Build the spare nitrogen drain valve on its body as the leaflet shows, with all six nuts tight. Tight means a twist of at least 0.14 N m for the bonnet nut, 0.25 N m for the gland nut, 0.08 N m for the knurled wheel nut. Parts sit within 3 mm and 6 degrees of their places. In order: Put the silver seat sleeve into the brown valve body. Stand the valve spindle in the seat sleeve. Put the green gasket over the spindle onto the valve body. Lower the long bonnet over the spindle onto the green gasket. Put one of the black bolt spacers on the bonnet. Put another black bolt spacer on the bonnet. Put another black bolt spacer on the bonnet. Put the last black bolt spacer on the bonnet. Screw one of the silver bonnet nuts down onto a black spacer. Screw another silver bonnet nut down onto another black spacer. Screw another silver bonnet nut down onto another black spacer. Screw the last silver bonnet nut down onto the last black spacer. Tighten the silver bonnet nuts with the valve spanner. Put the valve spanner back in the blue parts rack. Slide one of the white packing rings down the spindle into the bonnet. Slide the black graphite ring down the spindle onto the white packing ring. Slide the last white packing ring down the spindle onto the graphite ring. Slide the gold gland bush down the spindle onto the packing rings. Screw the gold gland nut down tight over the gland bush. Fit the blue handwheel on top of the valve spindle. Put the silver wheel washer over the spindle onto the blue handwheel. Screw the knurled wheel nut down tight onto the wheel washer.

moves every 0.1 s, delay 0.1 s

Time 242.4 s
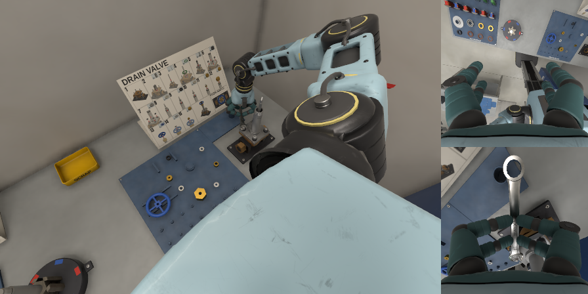C558 R521656390500600500600500503003t519491609i519510609m481511609r481491609e564557344 L397520239500600500561500579100t519558631i519442631m481442631r481558631e417498172 E448558

R506499498500509500500
R505499498500508500500
R504499498500507500500
R504499498500506499500
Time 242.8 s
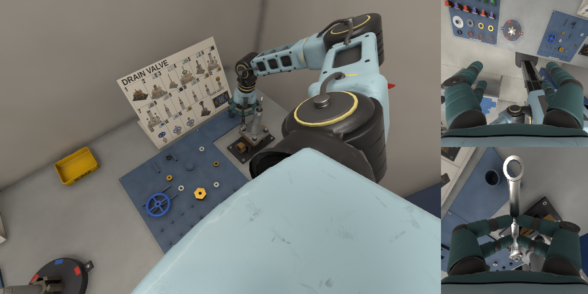C558 R523656390500600500600500493003t519491609i519510609m481511609r481491609e565556343 L397520239500600500561500579100t519558631i519442631m481442631r481558631e417498172 E448558

R504498498501506499500
R504498498501506500500
R505499498500507500500
R504499498500506500500
